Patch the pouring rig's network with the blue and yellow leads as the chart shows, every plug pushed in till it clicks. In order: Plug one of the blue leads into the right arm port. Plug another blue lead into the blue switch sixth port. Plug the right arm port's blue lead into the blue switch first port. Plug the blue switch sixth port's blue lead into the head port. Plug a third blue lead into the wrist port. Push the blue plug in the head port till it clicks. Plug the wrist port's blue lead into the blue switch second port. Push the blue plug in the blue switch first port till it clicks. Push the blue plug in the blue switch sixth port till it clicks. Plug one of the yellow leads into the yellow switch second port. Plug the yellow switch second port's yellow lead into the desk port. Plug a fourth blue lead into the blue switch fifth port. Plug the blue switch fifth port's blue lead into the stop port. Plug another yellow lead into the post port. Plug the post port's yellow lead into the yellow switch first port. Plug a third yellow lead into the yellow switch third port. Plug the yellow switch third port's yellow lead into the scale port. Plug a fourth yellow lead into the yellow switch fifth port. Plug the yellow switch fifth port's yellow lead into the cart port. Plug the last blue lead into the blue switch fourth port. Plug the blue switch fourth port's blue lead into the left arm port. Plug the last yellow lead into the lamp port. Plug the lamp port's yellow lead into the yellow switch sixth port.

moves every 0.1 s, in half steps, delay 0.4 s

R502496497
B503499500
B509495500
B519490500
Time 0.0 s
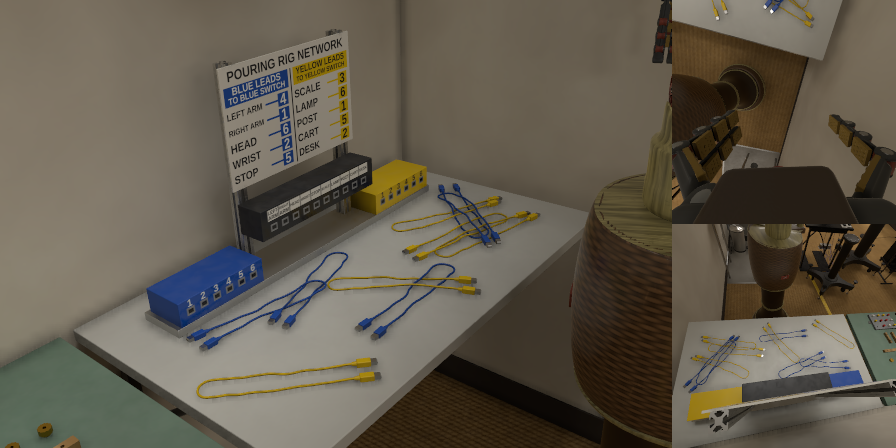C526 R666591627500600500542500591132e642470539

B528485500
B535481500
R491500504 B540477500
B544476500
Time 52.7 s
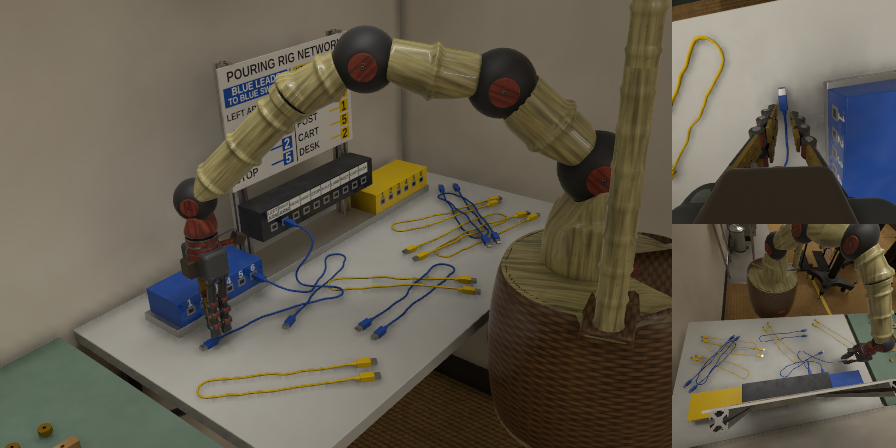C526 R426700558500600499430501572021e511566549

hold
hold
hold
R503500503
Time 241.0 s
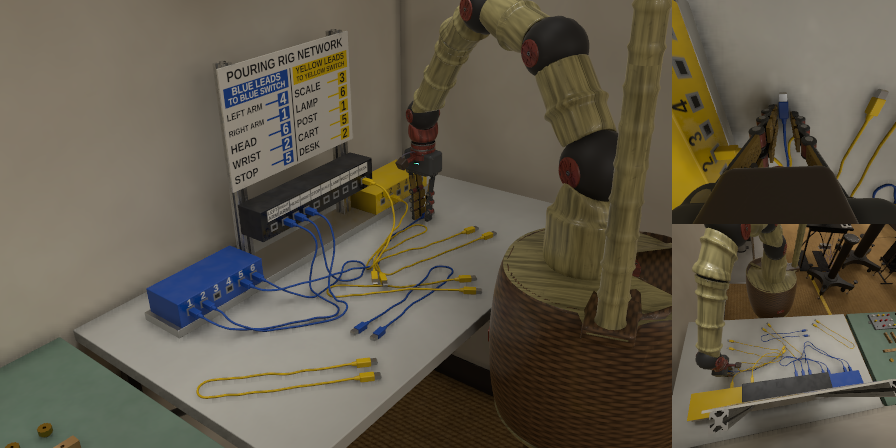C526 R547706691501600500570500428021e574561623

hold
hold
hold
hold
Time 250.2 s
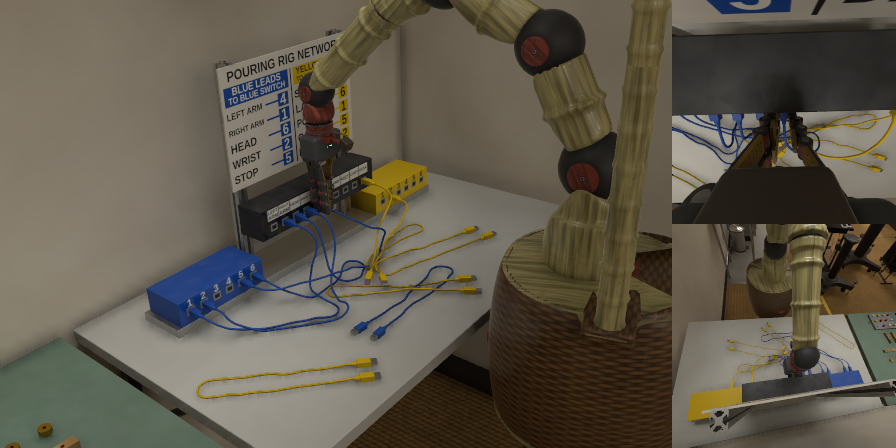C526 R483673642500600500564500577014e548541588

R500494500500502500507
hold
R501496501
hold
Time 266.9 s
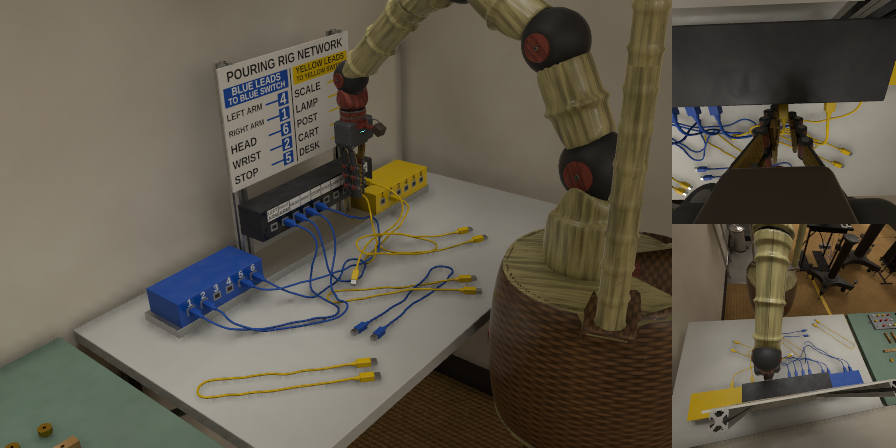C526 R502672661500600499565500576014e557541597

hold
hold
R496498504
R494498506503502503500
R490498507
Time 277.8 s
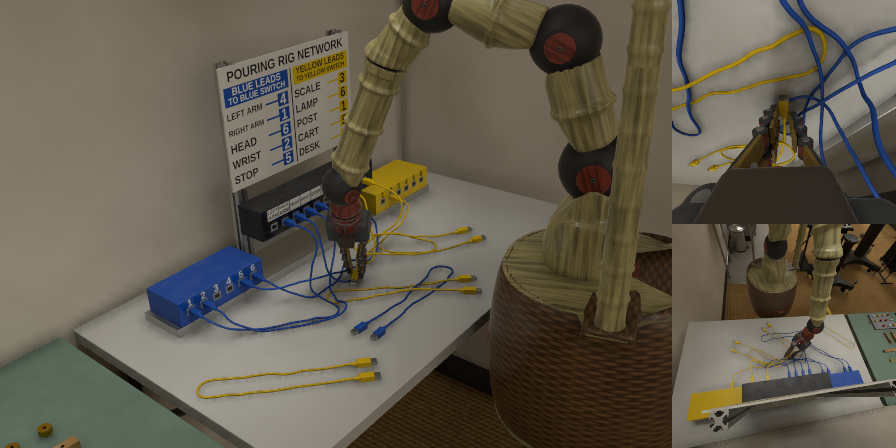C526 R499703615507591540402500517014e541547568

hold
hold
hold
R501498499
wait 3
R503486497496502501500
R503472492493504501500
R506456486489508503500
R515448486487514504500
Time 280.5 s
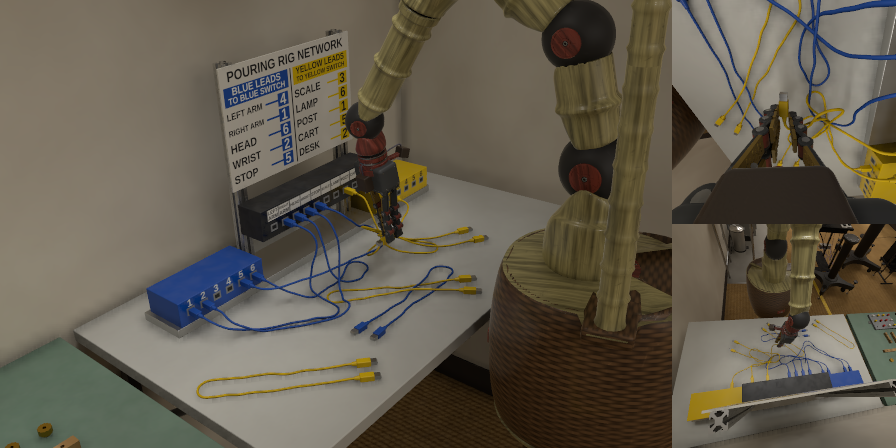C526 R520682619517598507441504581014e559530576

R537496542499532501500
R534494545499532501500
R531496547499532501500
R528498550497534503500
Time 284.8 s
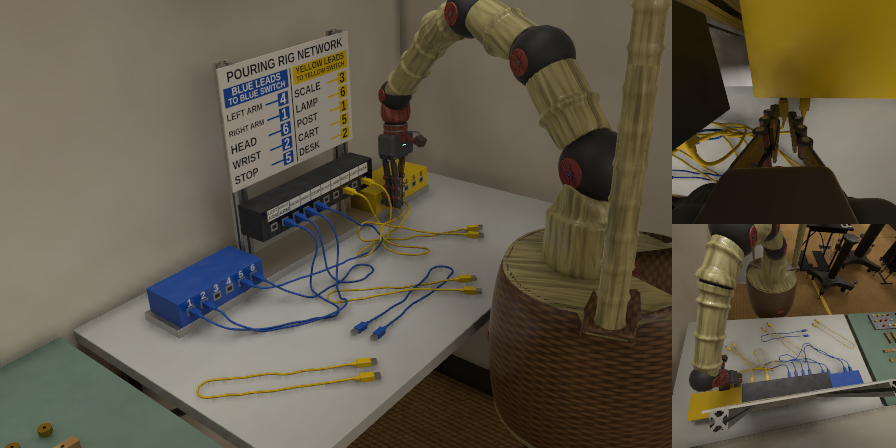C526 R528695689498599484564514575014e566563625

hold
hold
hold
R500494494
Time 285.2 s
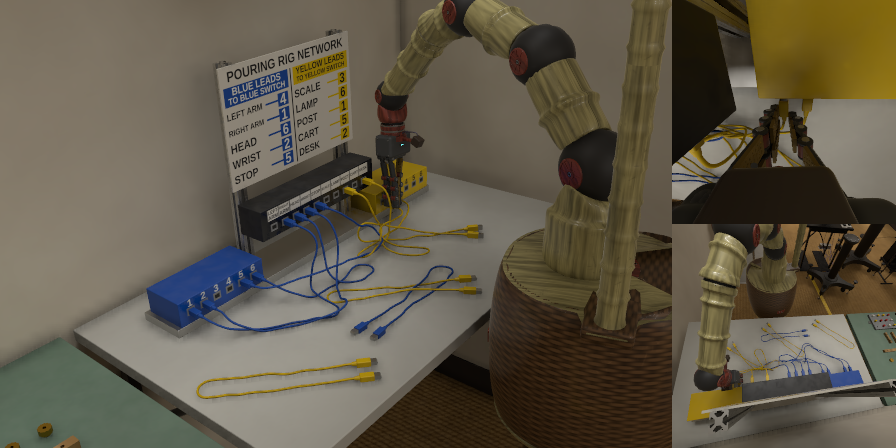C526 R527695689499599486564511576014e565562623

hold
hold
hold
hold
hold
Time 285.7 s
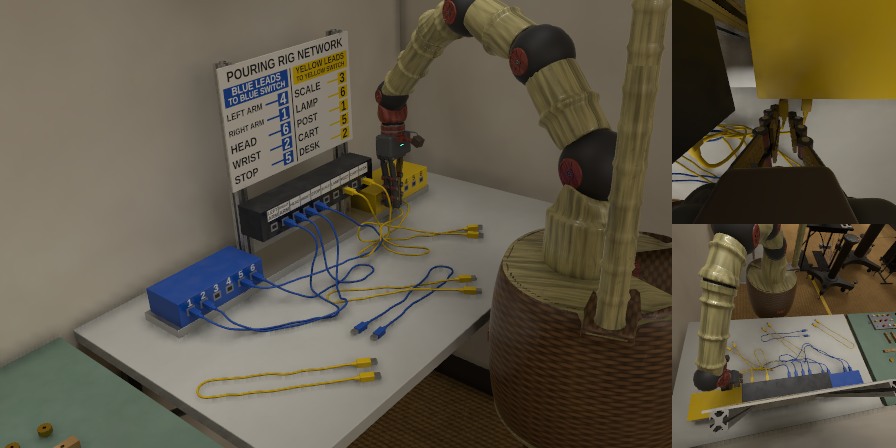C526 R527695689499599486564511576014e565562623

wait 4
R501496501
R503496503
R500496503
R499496501
R496496501
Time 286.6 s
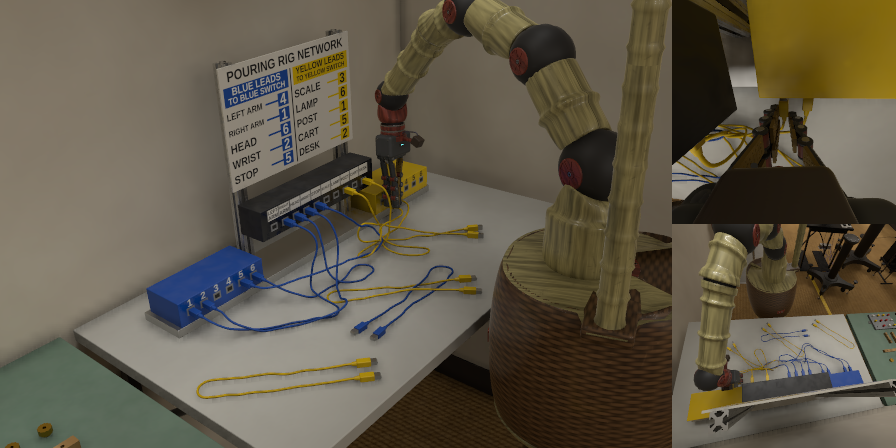C526 R527694689499599486564511576014e565562623

R494496503
R493496504
R491496505
R491496508
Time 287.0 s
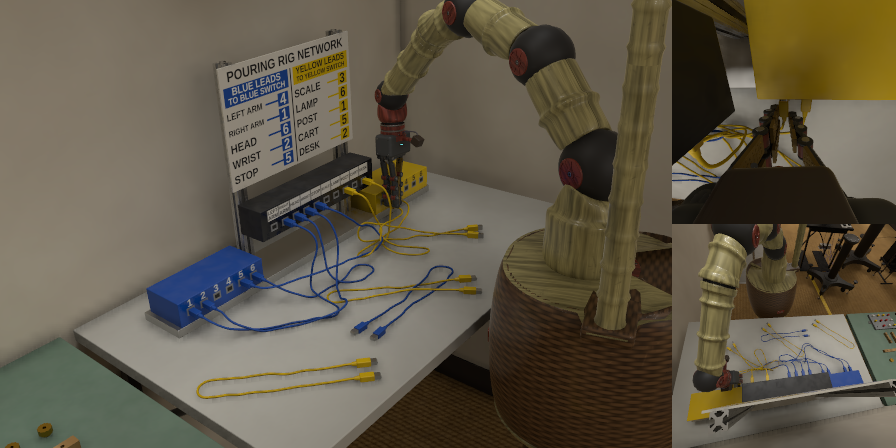C526 R527695690500599486564511576014e565562623

R491496508
R493496507
hold
hold
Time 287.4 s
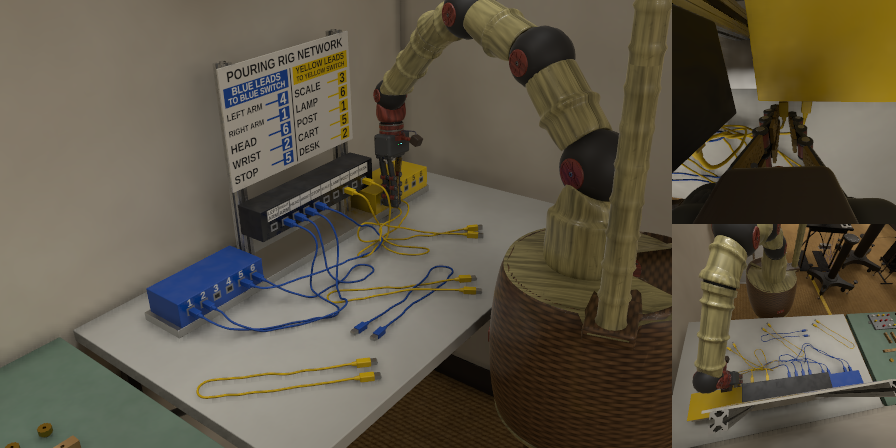C526 R526694690500599486564511576014e564563624

R494496506
R493496507
R491496508503500503500
R490496510504500504500
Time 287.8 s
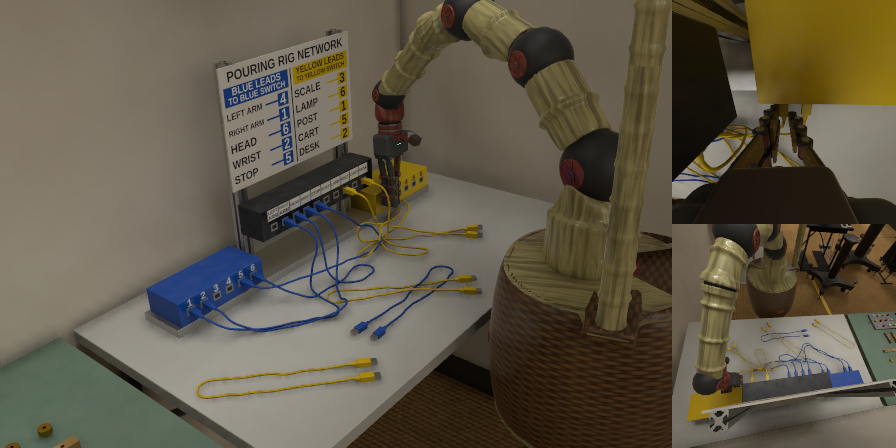C526 R526694690500599485564511576014e564564624

R487496512506500506500
R483496514507500507500
R481496518507500507500
R478496521508500509500
R480494519
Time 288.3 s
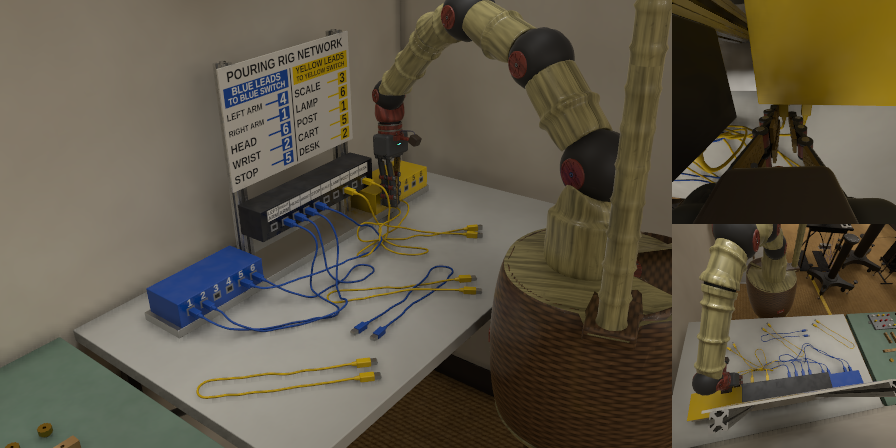C526 R526695690500599485564511576014e564565625

hold
R481492515
hold
hold
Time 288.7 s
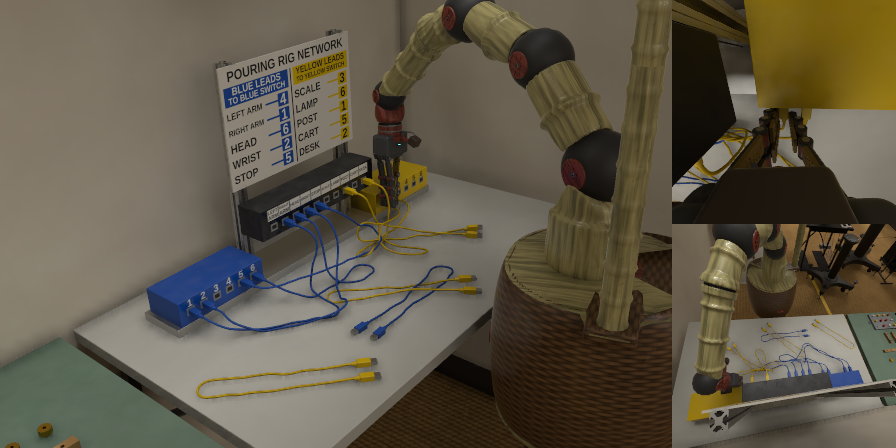C526 R525695691498599486564512576014e564565625

R488492511506500506500
R494492506504500502500
R499490501503500500500
R503490497500500500500
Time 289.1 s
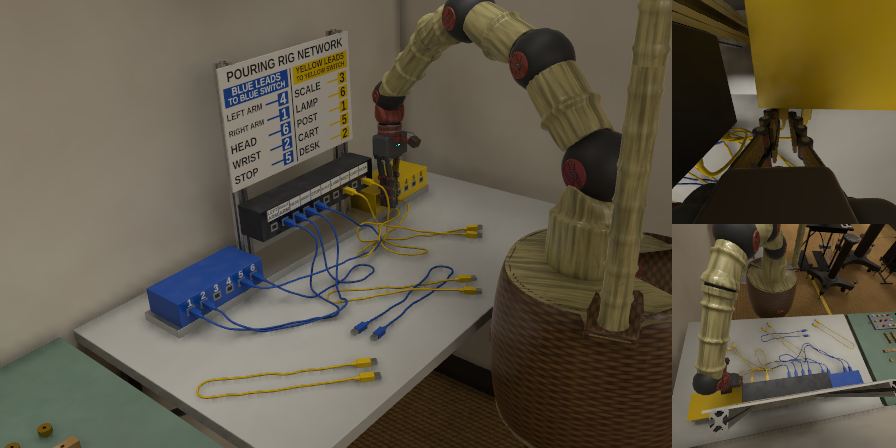C526 R525695691498599486564511576014e564565625

R504490496
hold
hold
R503492497500498500500
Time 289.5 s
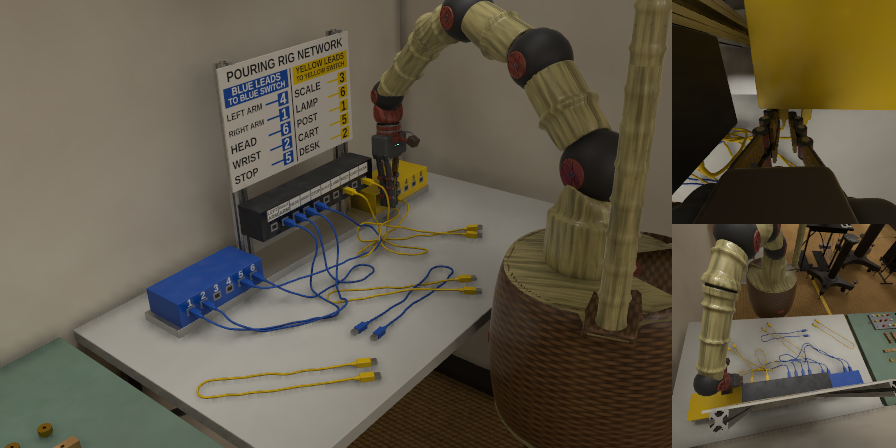C526 R525695691500599486564511576014e563565625

hold
hold
R499496499
R497496500500500500515
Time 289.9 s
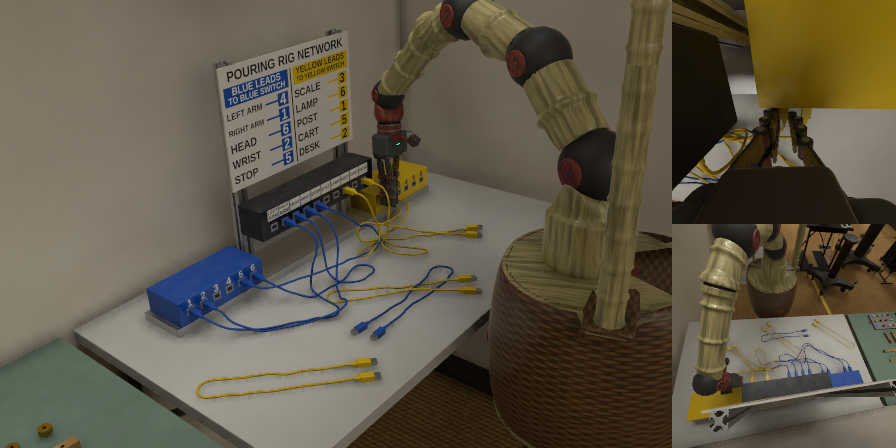C526 R525695691499599486564511576014e564564624

R497496500501500501507
R497496500501500501500
hold
hold
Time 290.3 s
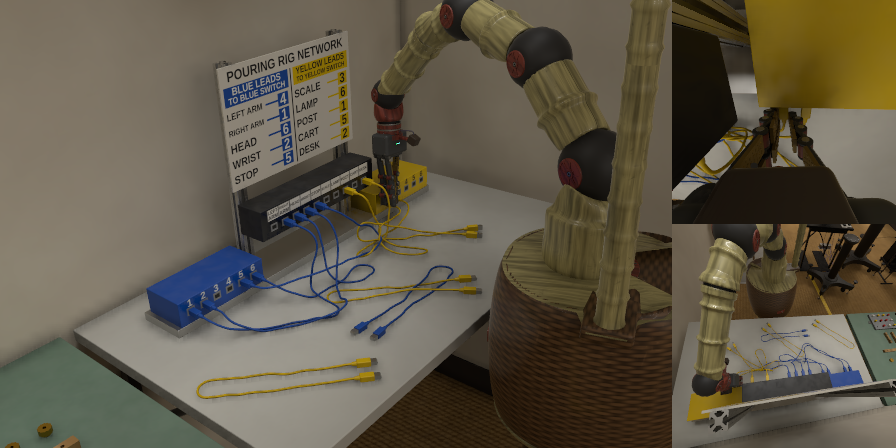C526 R525694691500599486564511576014e564564624

hold
hold
hold
R499496501
hold
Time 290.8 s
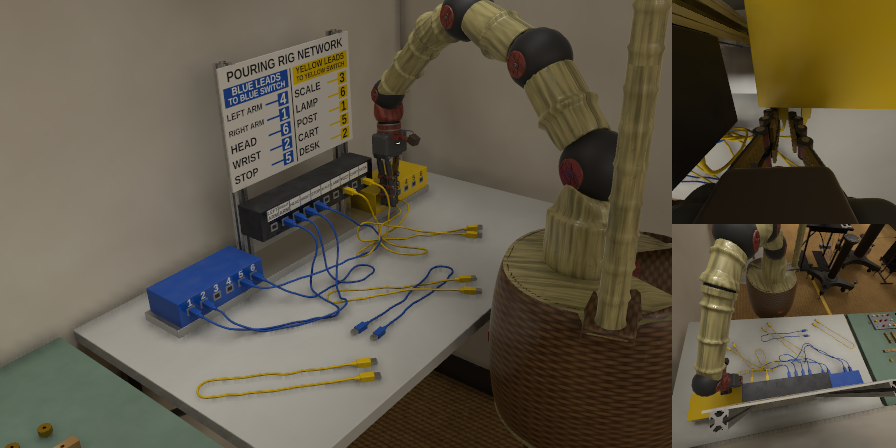C526 R525694691500599486564511576014e564564624

hold
hold
hold
hold
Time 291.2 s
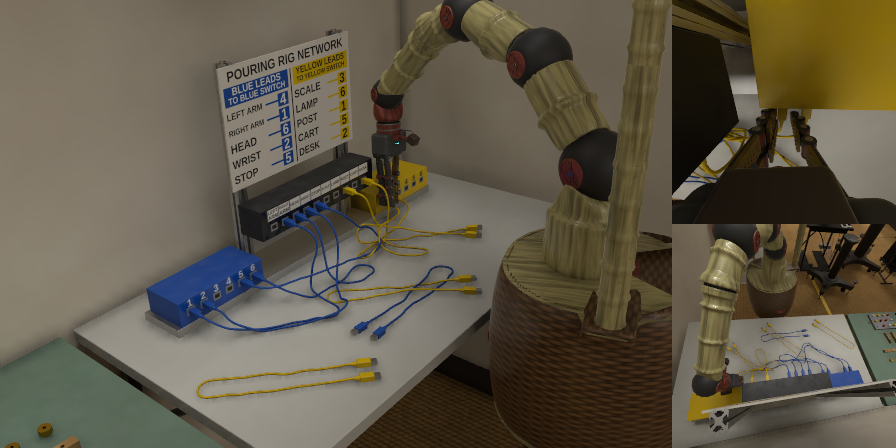C526 R525694691499599486564512576021e564564625

R500498497503500500500
R502498496508500500500
R503500494511502500500
R504500490514502500500
R506502489513502499500
R506502489513500499500
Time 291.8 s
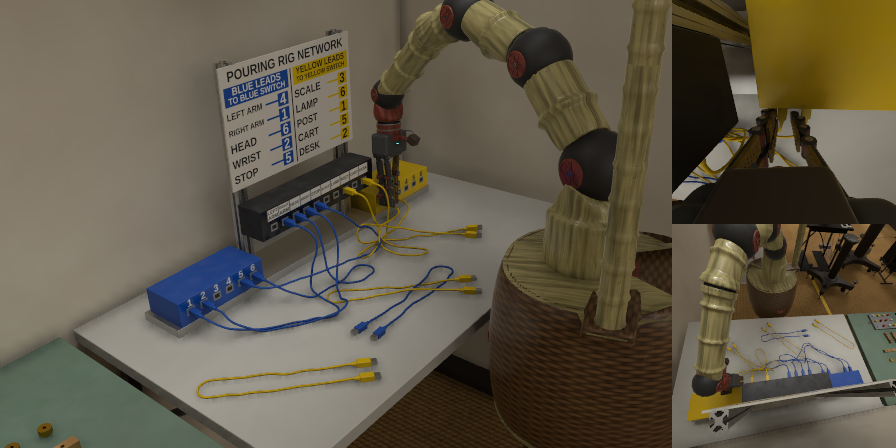C526 R525694691499599486564511576021e564564624

R503500492510500499500
R503500492507500499500
R503496497504500499500
R503498497
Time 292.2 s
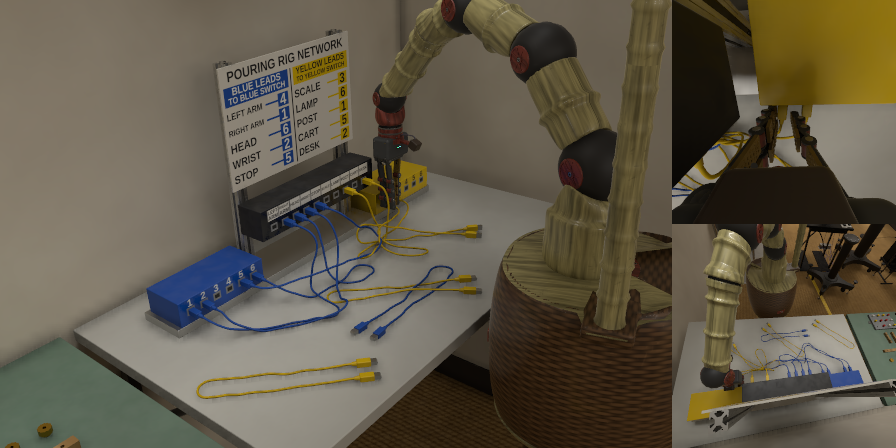C526 R525695690499600495565504576021e564560621

Re494500508
hold
hold
hold
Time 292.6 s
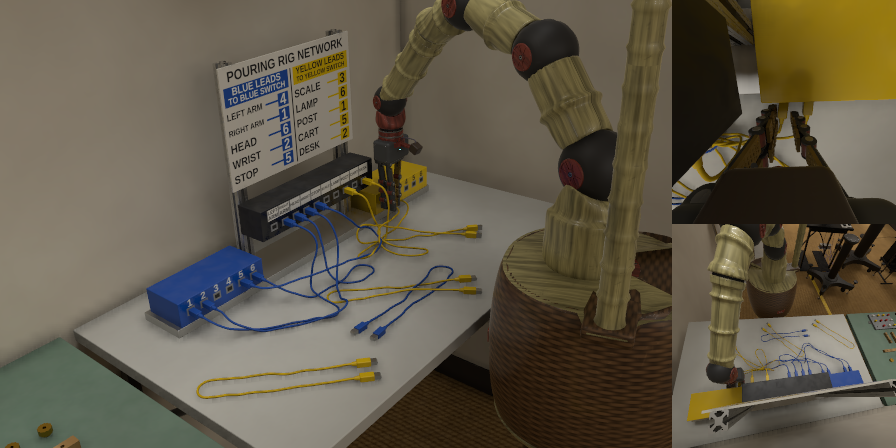C526 R526696689500600500564500576021e564558619

hold
hold
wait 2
R503496500
R504496502500500500487
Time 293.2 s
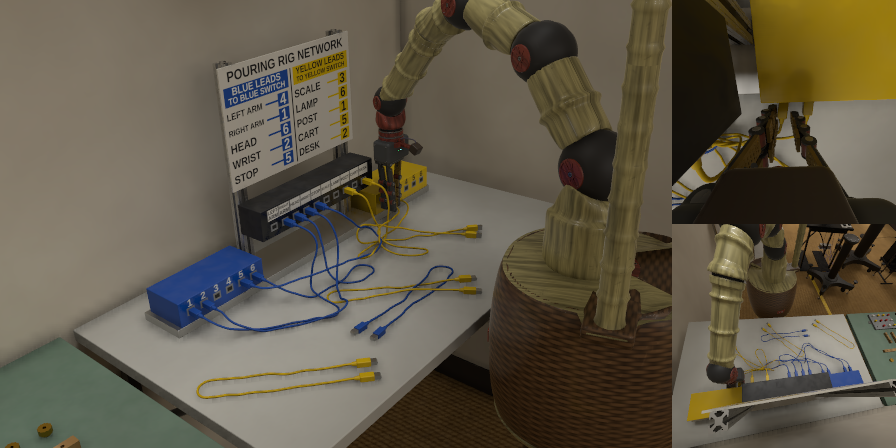C526 R526696689500600500565500576021e564557619

hold
R503496500
hold
hold
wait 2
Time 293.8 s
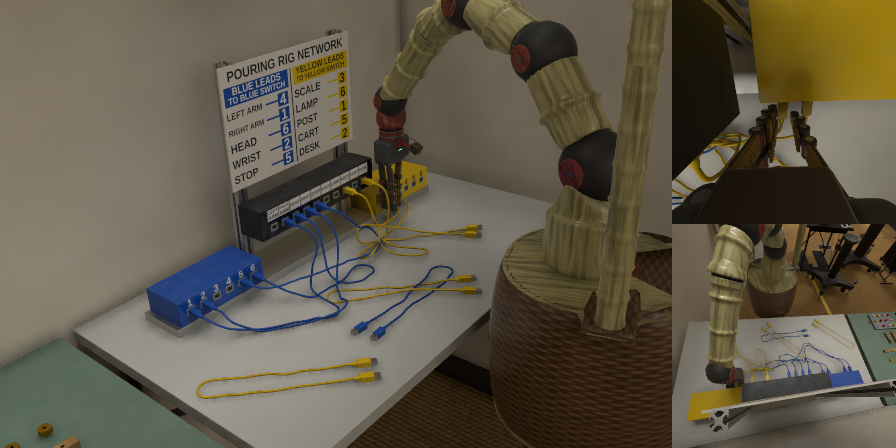C526 R526696690500600499565501576021e564558619

hold
hold
hold
hold
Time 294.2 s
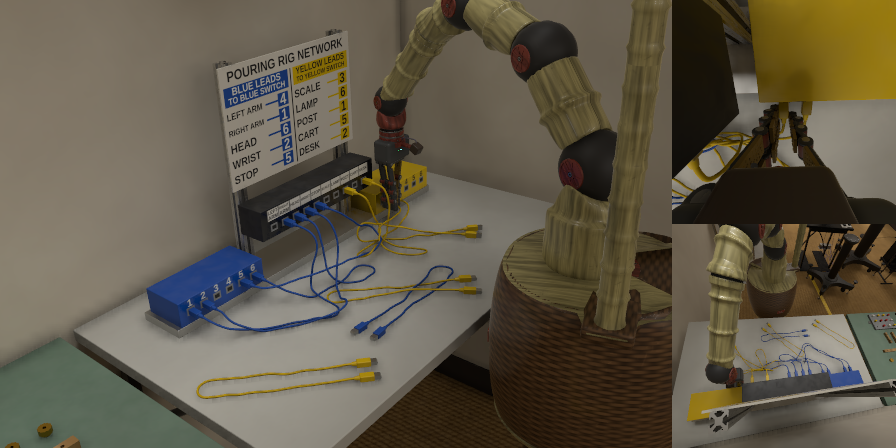C526 R526696690500600499564501576014e564558620

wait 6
R499496501
R496496504
R493494507503498500500
R490494512
R485494517
R484494518501498501500
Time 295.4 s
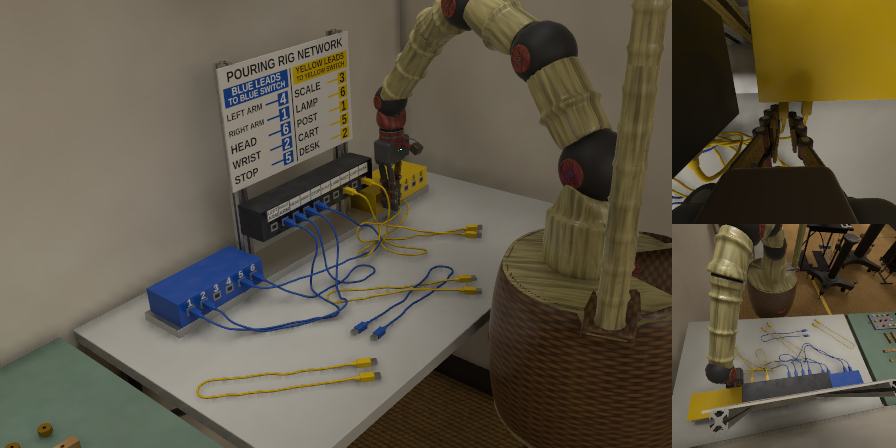C526 R526696690500600499564501576014e564558620

R487496515
R485496517506498503500
hold
hold
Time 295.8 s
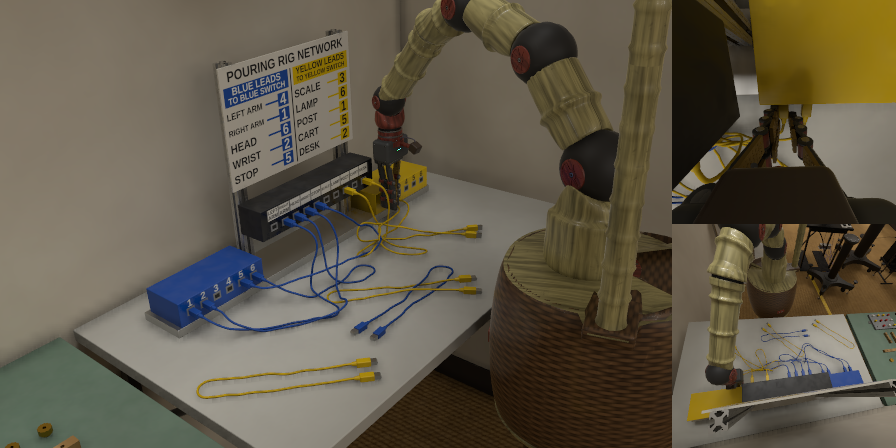C526 R525696691500600499564500577014e563559620

R490494510
R497494506
R503494500
R507492496
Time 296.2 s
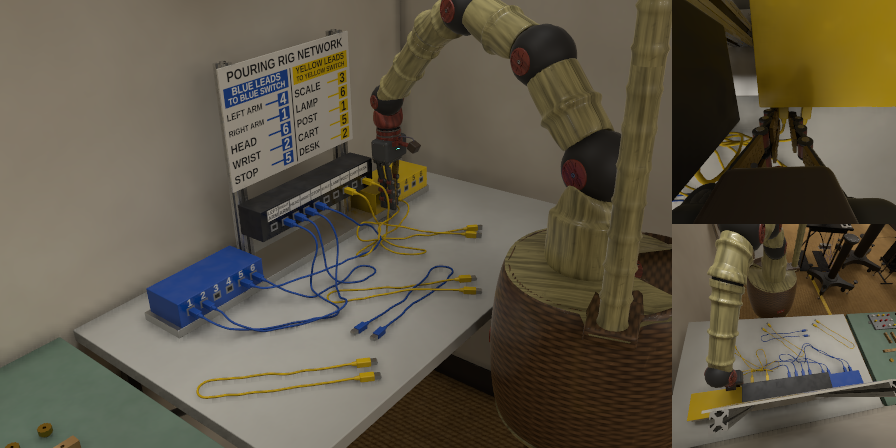C526 R525696691501600498563501578014e562561621

R507492496
hold
R506492494
hold
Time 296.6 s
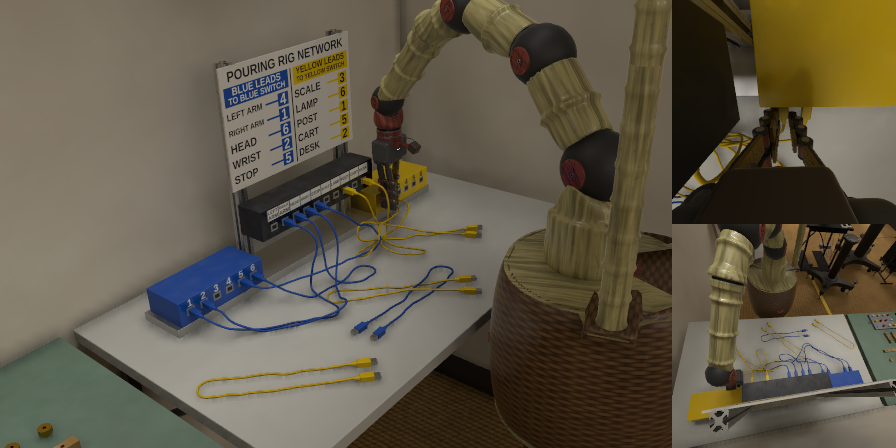C526 R525696691500600499563500578014e563560620

hold
R503494497
R500494500500500500514
R500494500500500500507
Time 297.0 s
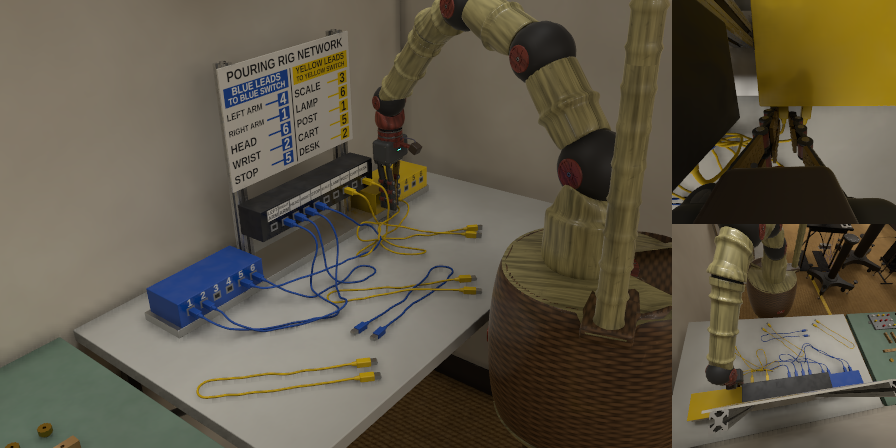C526 R525696691500600500563500578014e564558620

hold
R501496501
hold
hold
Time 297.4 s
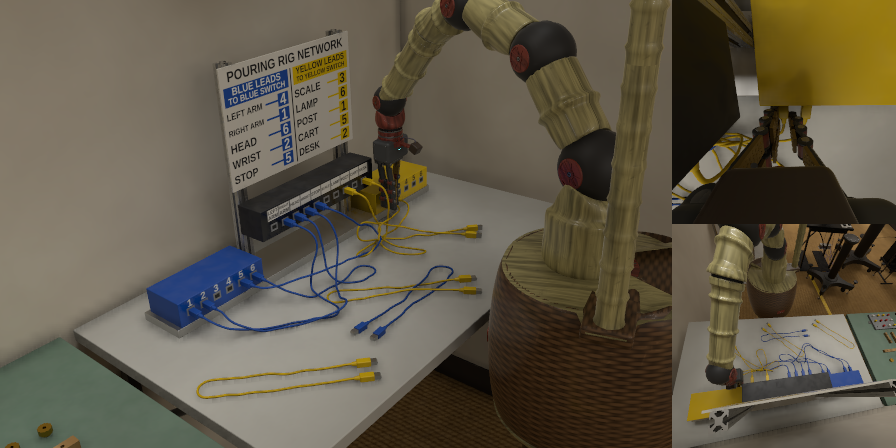C526 R525696691499600500563500578014e564558620

hold
hold
hold
hold
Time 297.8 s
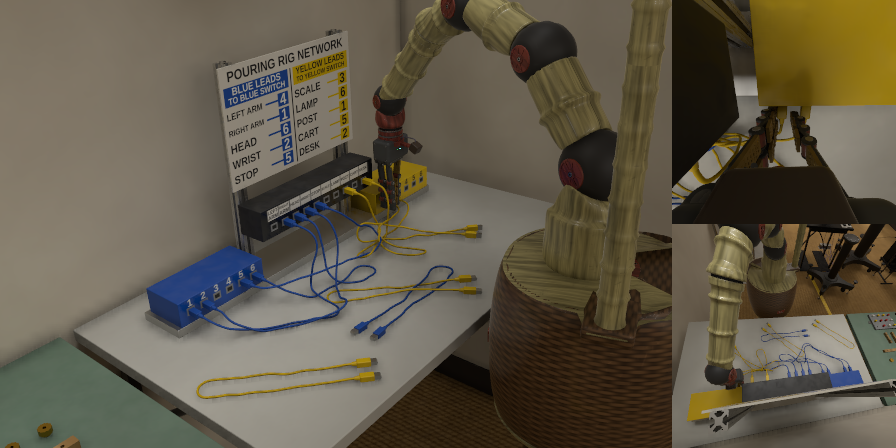C526 R525696691499600500563500578021e564558620

R502476496
R506456492500502500500
R523448486500516500500
R544456477500532500500
R554472473500544500500
R550482474500548500500
R549492476499552499500
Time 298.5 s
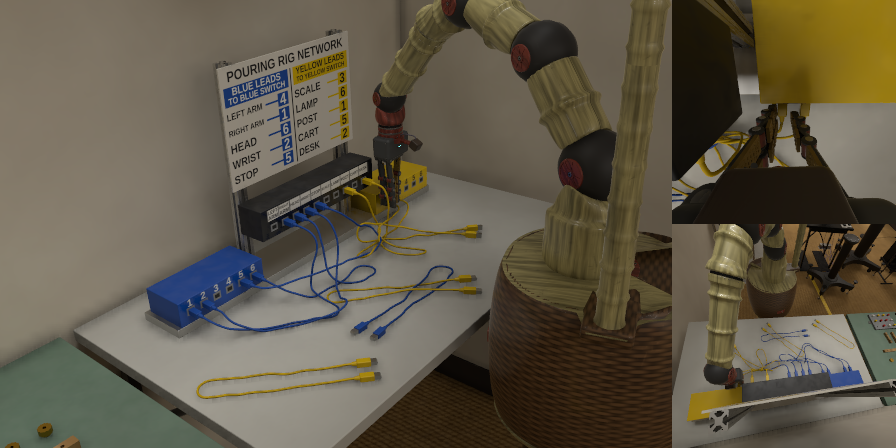C526 R526694691500600500563500578021e565556618

R546494476499552499500
R544494480500552500500
R546496479500552500500
R544498480500552500500
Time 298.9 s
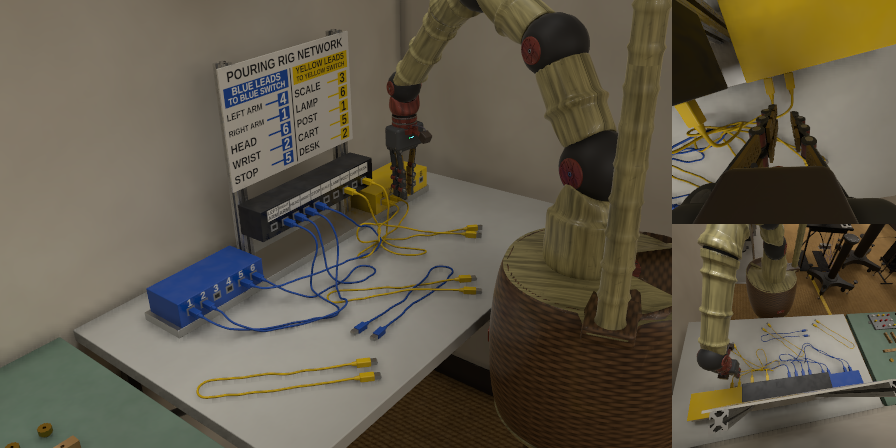C526 R535686687499600500582500558021e570548614

R542498480500552500500
R542502480499550499500
R539506480499550499500
R537508481500552500500
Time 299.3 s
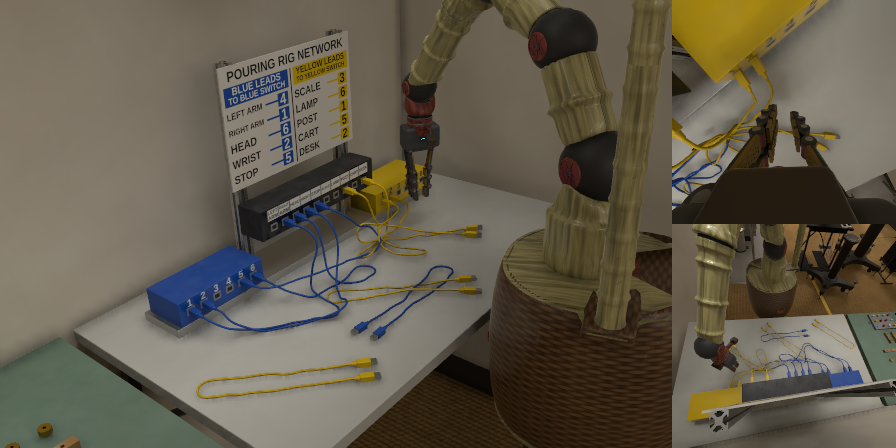C526 R545686683499600500597501524021e575544612

R537508481501552499500
R537510481501552499500
R534510481500552500500
R536514483500552500500
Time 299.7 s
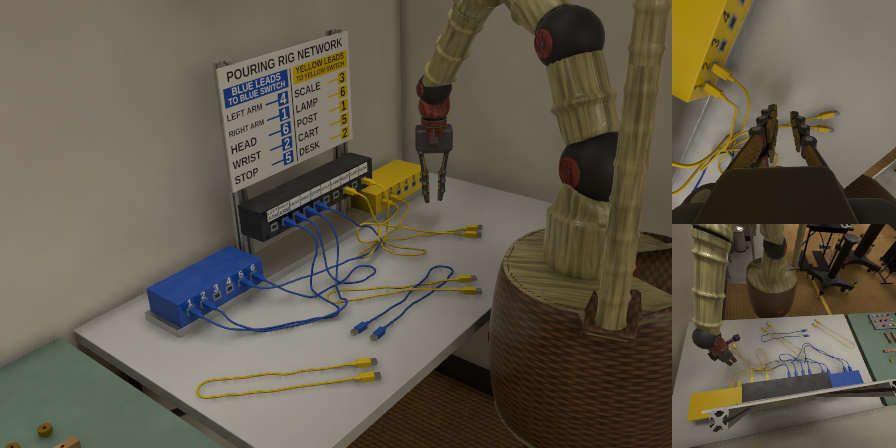C526 R553687679500600500599500488021e579542611

R534514484500550500500
R532516484500550500500
R530514485500552500500
R529514484499552499500
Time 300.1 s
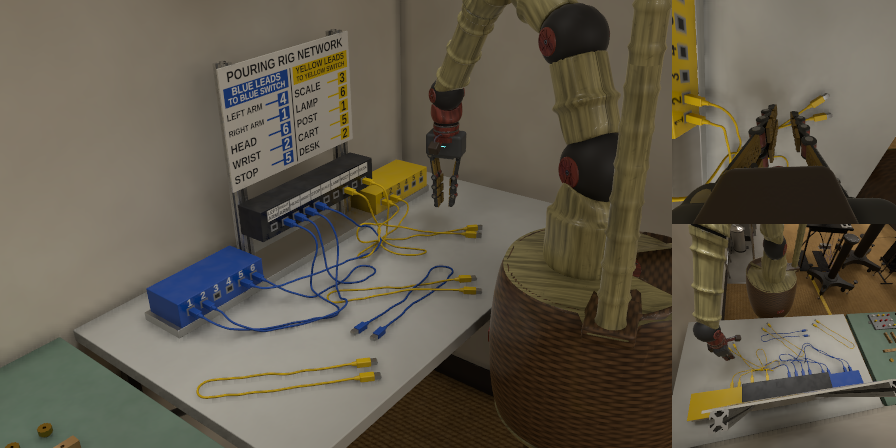C526 R561690676500600501588500452021e583541610

R526516487500552500500
R524520488500552500500
R524522488500550500500
R517518489500540500500
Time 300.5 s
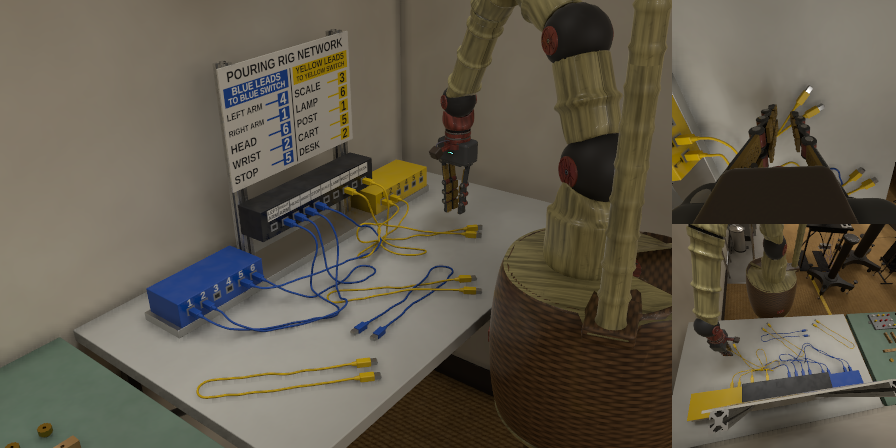C526 R568694673500600500565500424021e585542611

R512512492501528499500
R506504494501514499500
hold
hold
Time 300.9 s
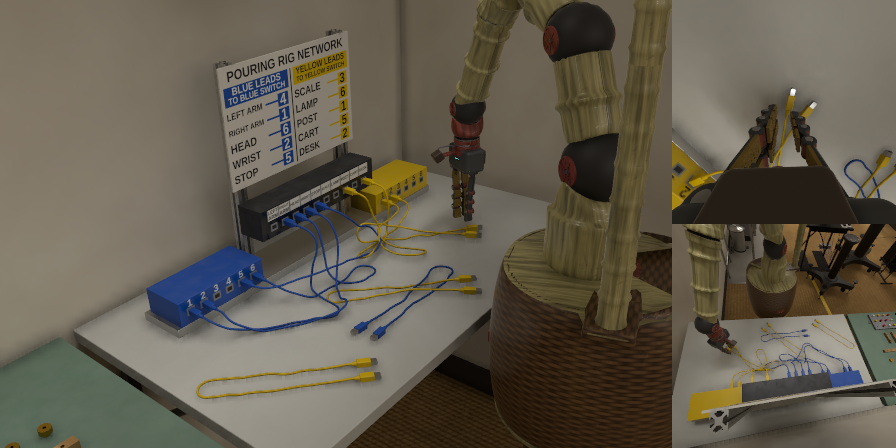C526 R573698671500600500533500406021e588543613

hold
hold
hold
hold
